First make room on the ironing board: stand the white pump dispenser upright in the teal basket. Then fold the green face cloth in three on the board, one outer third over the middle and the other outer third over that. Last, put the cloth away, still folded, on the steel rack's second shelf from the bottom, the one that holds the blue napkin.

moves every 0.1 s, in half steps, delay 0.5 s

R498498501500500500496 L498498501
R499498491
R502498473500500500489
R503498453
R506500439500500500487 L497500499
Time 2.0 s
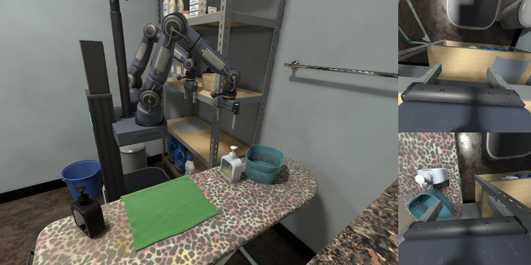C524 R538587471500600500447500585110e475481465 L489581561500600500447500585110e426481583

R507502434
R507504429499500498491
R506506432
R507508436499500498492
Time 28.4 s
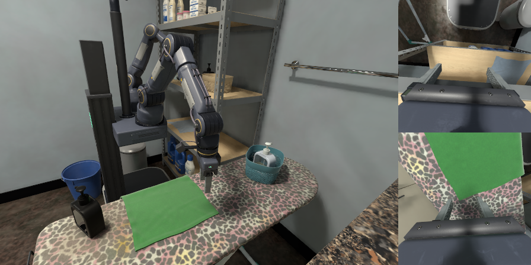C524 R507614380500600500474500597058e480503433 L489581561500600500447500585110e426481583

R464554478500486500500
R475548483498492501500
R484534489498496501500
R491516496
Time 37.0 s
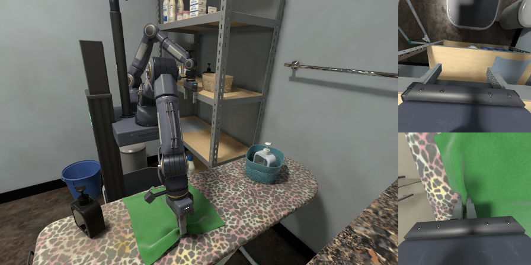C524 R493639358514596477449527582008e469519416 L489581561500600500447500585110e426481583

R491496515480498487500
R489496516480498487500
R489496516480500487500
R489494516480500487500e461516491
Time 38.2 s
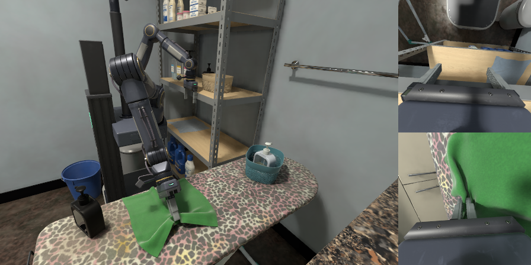C524 R487636368538570440463571560008e442520410 L489581561500600500447500585110e426481583

R496498505496500498500
hold
hold
hold
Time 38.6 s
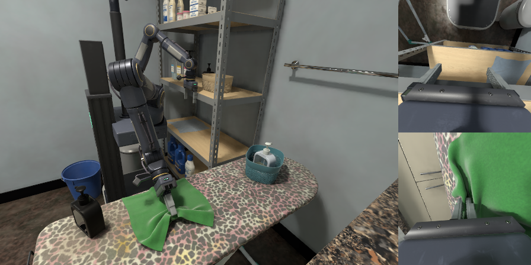C524 R485635371543560432469580551008e442523409 L489581561500600500447500585110e426481583

hold
R500500500
hold
hold
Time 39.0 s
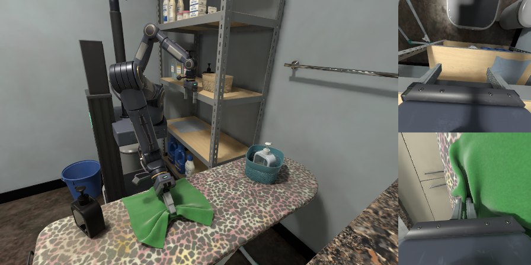C524 R484635372544557431470582549008e443525408 L489581561500600500447500585110e426480583

hold
R500484500501500502500e518480510
R501470502504500502500e532460520
R499466503504500502500e531454523
R497470502504500502500e523460521
R497478499504500502500e518470517
R499482498504500502500e519476514
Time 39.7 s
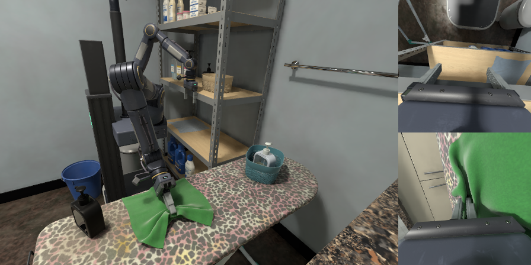C524 R484635372544557431470582549008e443525408 L489581561500600500447500585110e426480583

R500488500e516484511
R500490500e514490507
R500496500e515496505
R501500497e515500502
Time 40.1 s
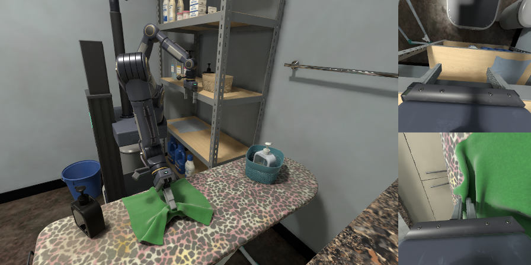C524 R484629372543560432468580551008e449515413 L489581561500600500447500585110e426481583

R500504493e516506499
R503506493500500500500e517508496
R503510493e517510496
R503512493e517512496
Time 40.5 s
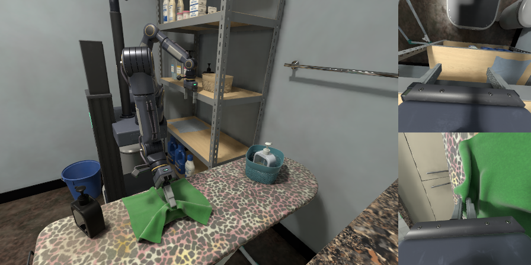C524 R484627372542561433468579552008e451513415 L489581561500600500447500585110e426481583

R503512493e517512496
R502508496e517510496
R499508498e517510496
R496508505e514512496
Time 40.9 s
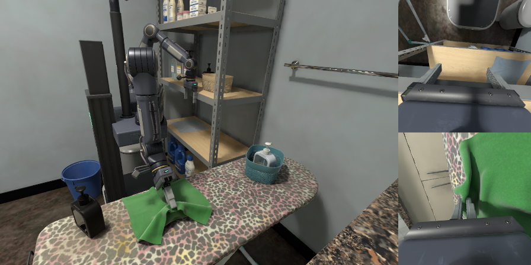C524 R485628371542562433468579552008e455514415 L489581561500600500447500585110e426481583

R492508510497500499500e508514495
R491508515
R490508518496500498500
R490508521e510520494
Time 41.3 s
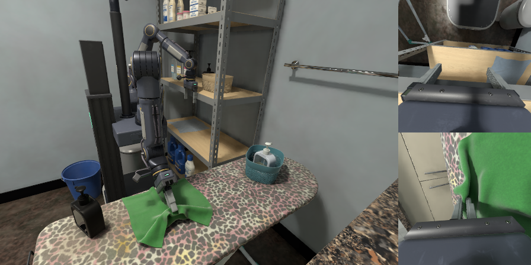C524 R486630369542562433468579553008e458516414 L489581561500600500447500585110e426481583

R485510524496500498500e517522494
R486510523495500496500e513524494
R489506516e504516495
hold
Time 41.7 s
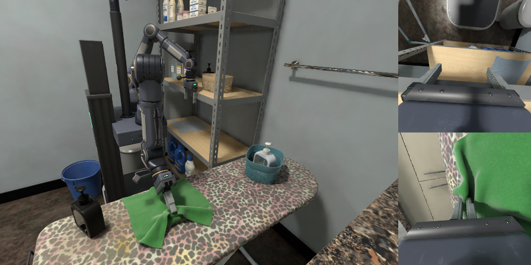C524 R485632371542561433468579552008e460518413 L489581561500600500447500585110e426481583

hold
hold
R497496499500500500510
R497492499500500500520
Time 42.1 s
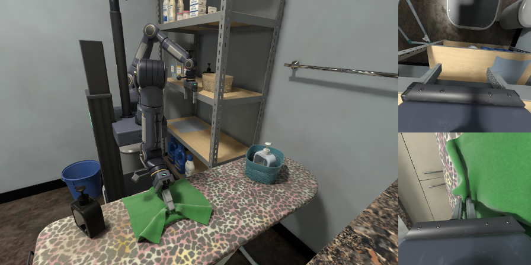C524 R482635376544558431470582549008e462523412 L489581561500600500447500585110e426481583

R497488499
R498488501500500500524
R498490501
R498492504500500500507
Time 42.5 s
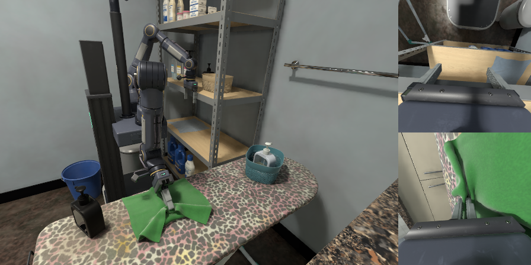C524 R482635376544557431470582549008e462523412 L489581561500600500447500585110e426481583

R495488508
R491482513
R487474518
R486468523
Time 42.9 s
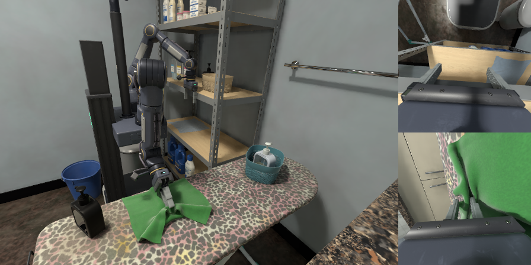C524 R481633376544557431470582549032e462522412 L489581561500600500447500585110e426481583

R484464527508502505500
R484466527515504509504
R489478516512502507500
R495490508
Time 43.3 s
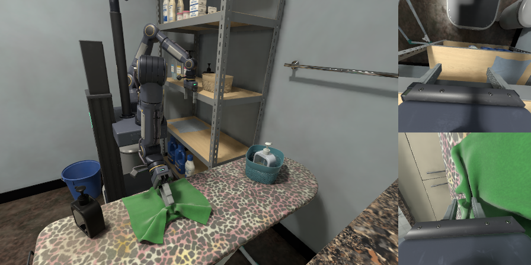C524 R480629378543558431470582549034e462518414 L489581561500600500447500585110e426481583

hold
hold
R498498501500500500497
hold
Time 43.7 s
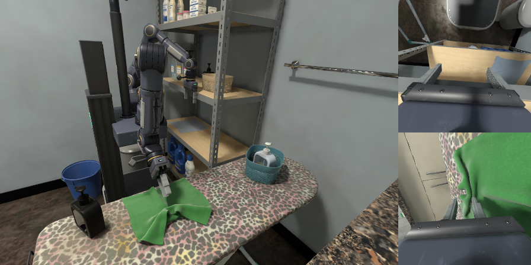C524 R477623383540564434467577555034e462510419 L489581561500600500447500585110e426481583

hold
R505500497506502501509
R515500493510504505500
R526498488517504508500
R531500485522504512500
R536500482525506513500
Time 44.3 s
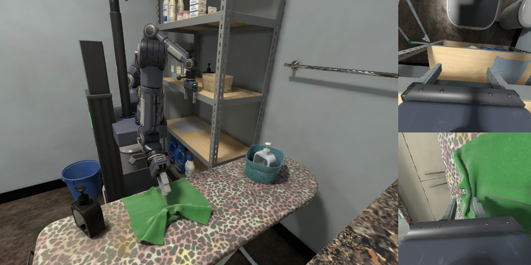C524 R477623383540564435467576555038e462508420 L489581561500600500447500585110e426481583

R540502481527508513500
R540500481530508514503
R540502484530506514497
R541500486529506515500
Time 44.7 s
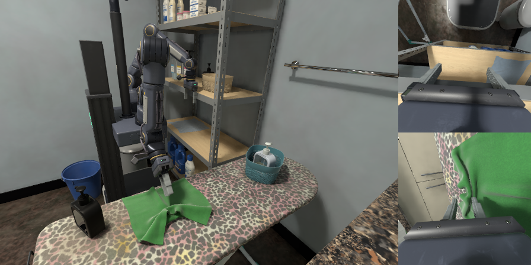C524 R480623382536570439466571561035e463504423 L489581561500600500447500585110e426481583

R541502486529508515494
R539502487529508515500
R539502487530508514500e520526483
R540508489530508514500
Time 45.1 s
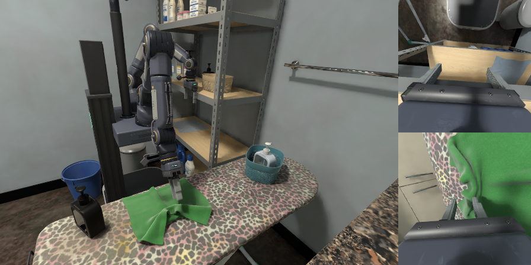C524 R488624378526584452463555575038e466500428 L489581561500600500447500585110e426481583

R540516489529508512500
R538524490527506509500
R535526492524506508503
R527526494519506507500
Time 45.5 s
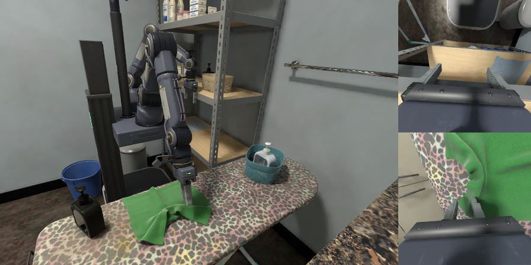C524 R497625375514594469462534586032e468502427 L489581561500600500447500585110e426481583

R519522497515504505500
R509510499508502502500
R502502499503502501496
hold
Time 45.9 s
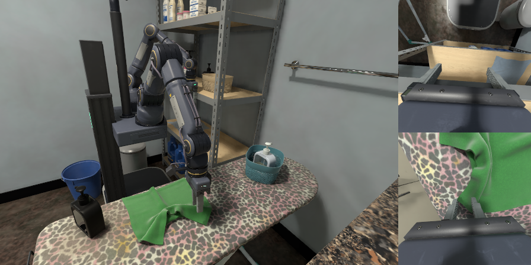C524 R507629372504600491465509593032e475514421 L489581561500600500447500585110e426481583

hold
R498498501500498500506
hold
hold
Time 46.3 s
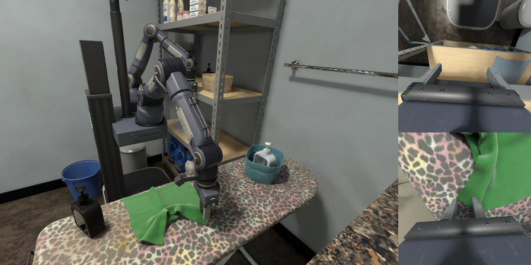C524 R511633371500600501468499595035e477520418 L489581561500600500447500585110e426481583

hold
R498502501
R498506501
R499510503
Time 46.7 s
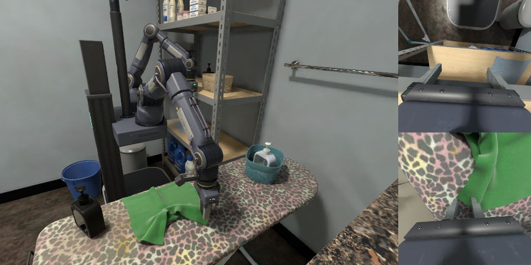C524 R511633371500600501468499595031e477521418 L489581561500600500447500585110e426481583

R499510503
R499510503
R498508501
R498508501
R497508499
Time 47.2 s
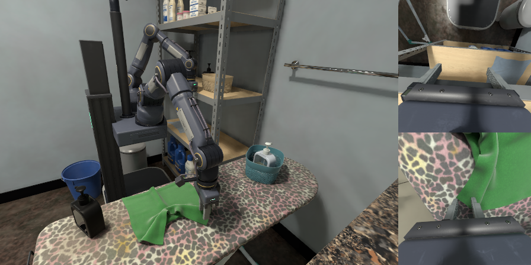C524 R511634371500600501467499595031e477522418 L489581561500600500447500585110e426481583

R498510501
R498510501
R500510500
R499508498499502498500
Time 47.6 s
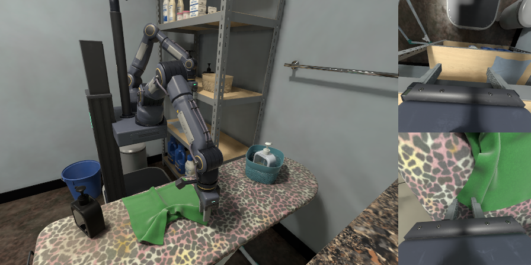C524 R511636372500600501467499595031e478523417 L489581561500600500447500585110e426481583

R500506500
R498504501
R498504501
R498504501
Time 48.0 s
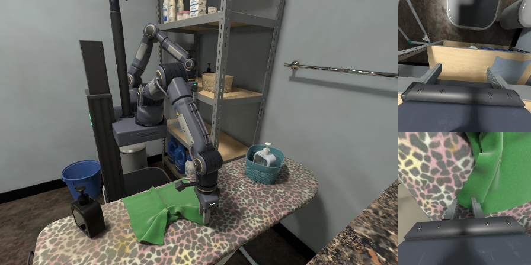C524 R511639372500600501467499595031e478525417 L489581561500600500447500585110e426481583

R498504501500500500497
R498506501500500500509
R498498501
hold
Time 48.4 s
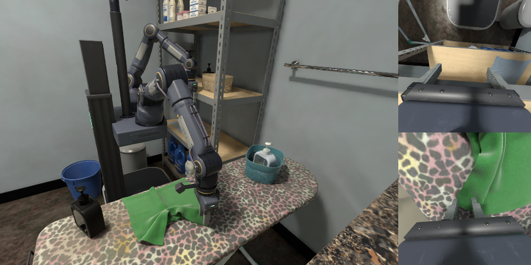C524 R511640371500600500468500595031e478525417 L489581561500600500447500585110e426481583

hold
hold
hold
hold
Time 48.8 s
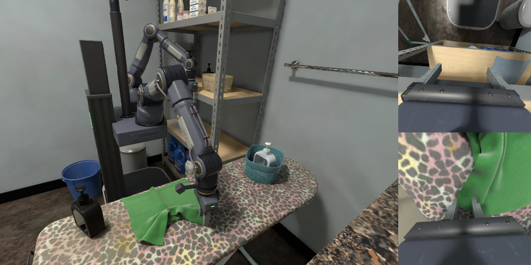C524 R511640371500600500468500595029e478526416 L489581561500600500447500585110e426481583

R498500501
R498502501
hold
R498502501
R498504501500500500494
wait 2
R498504501
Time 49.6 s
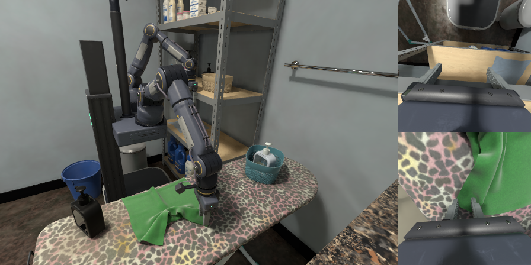C524 R511640371500600500468500595030e478526416 L489581561500600500447500585110e426481583

R498504501500500500494
hold
hold
hold
R498504501500500500495
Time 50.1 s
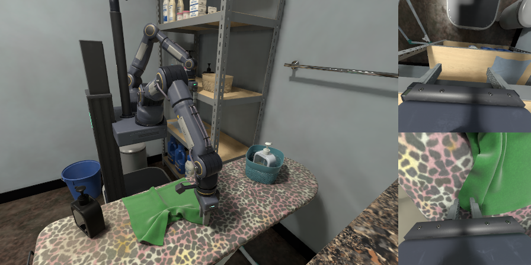C524 R511641371500600500468500595024e478526416 L489581561500600500447500585110e426481583

hold
hold
hold
R498504501500500500495
hold
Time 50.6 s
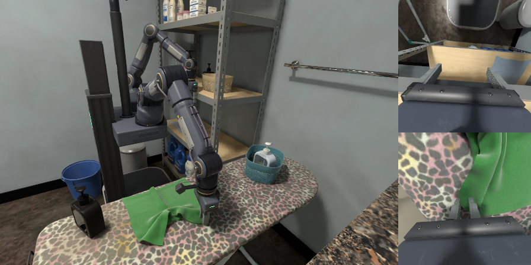C524 R511641371500600500468500595015e478526416 L489581561500600500447500585110e426481583

hold
hold
R497504502500500500496
hold
hold
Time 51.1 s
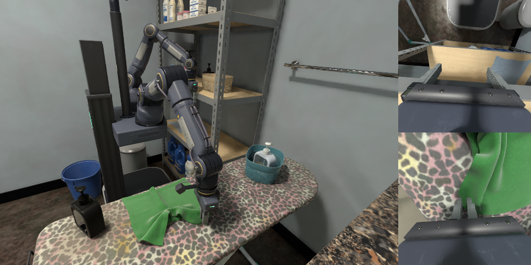C524 R511641371500600500468500595011e478526416 L489581561500600500447500585110e426481583

hold
hold
R498504501
hold
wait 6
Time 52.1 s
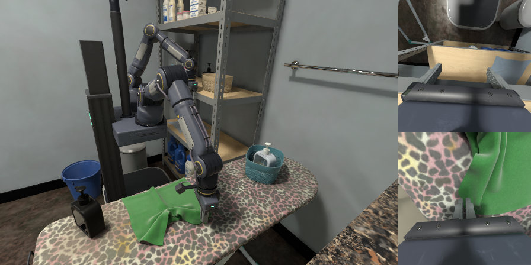C524 R511640371500600500468500595005e478526416 L489581561500600500447500585110e426481583

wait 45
R497496502496500498500
R497490502495500496500
R496484505491502496500
R497476507488502496500
R496474509485504495500
R496474509485504495500
R496478512485504495500
R496480512485506495500
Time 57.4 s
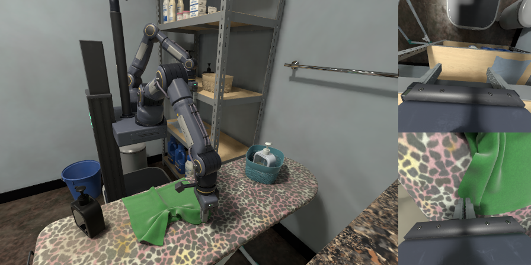C524 R511639372501600497469503595005e478523418 L489581561500600500447500585110e426481583

R494482513482506495500
R494484516482506495500
R493484519482506495495
R493486519481508496500
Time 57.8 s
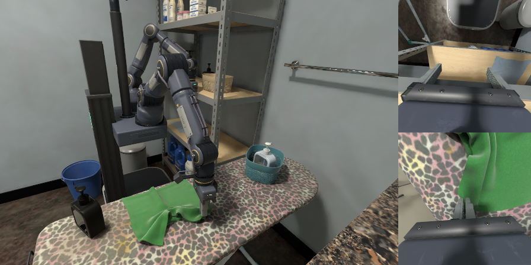C524 R510635373504599488471513595004e478517421 L489581561500600500447500585110e426481583

R491488523479510497500
R491488527478510495500
R491488527478510495500
R492490529476510496500
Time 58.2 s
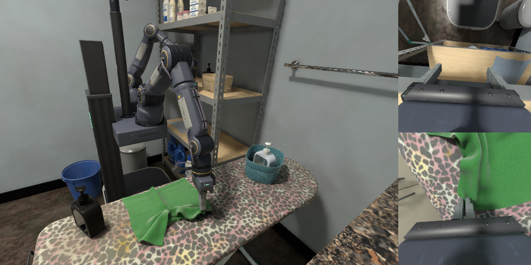C524 R509631377508596474477527593004e481509429 L489581561500600500447500585110e426481583

R492494529477512498500
R492494529477512498500
R491496527479512497500
R491500527480510498500
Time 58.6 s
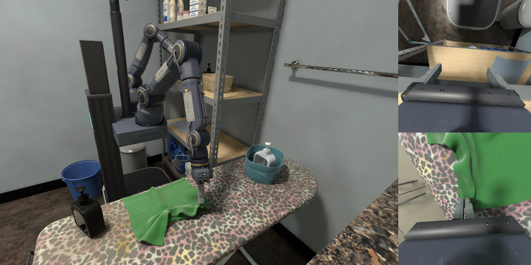C524 R508629382508591459484542589003e492506441 L489581561500600500447500585110e426481583

R489506528480510498500
R489510531480510498500
R490514533481510500500
R490516533481510500500
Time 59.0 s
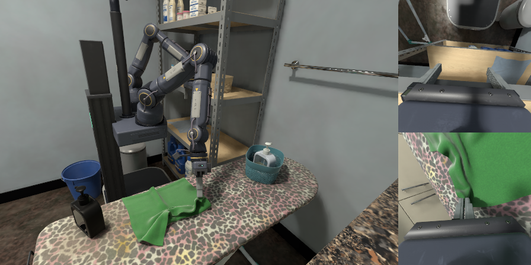C524 R507628387507584446491554584003e505509454 L489581561500600500447500585110e426481583

R490522533481510500500
R491524530481510500500
R492522524487508501500
R500500504502500499500 L499500506
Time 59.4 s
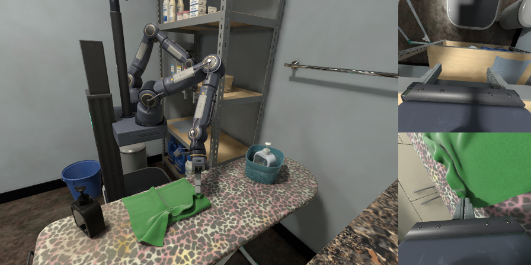C524 R505629393504576435498565576003e517519472 L489581561500600500447500585110e426481583

R499498503
hold
hold
R498498501 L497500502
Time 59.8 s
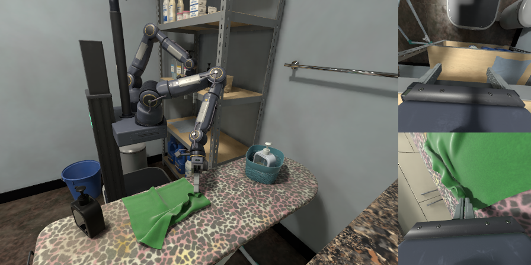C524 R504633397500570428501572570002e523533487 L489581560500600500447500585110e426481583

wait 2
Re498488485
Re492476469
Re489470460
Re485468455
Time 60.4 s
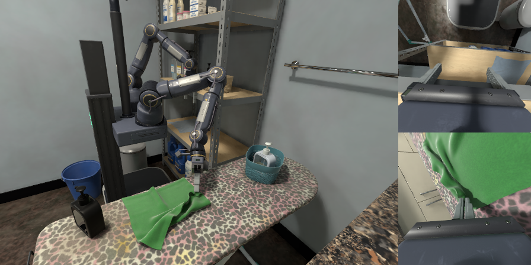C524 R504633398500570429502571570002e523532487 L489581561500600500447500585110e426481583

R498498501e483466451
Re478466447
Re475468442
R497498499e471468436
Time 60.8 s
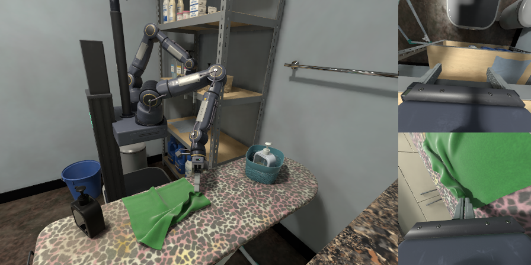C524 R504633398500570429502571570002e522528483 L489581561500600500447500585110e426480583

Re466470432
Re461474428
Re458478427
Re455482426
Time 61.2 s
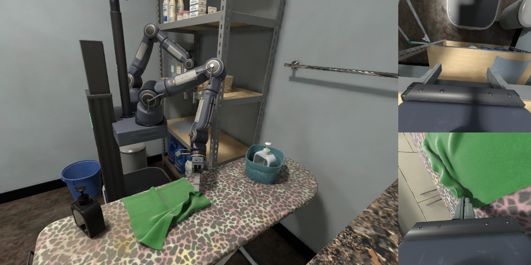C524 R504633398500570428502571570002e518521472 L489581561500600500447500585110e426481583

Re455488429
Re460494440
hold
hold
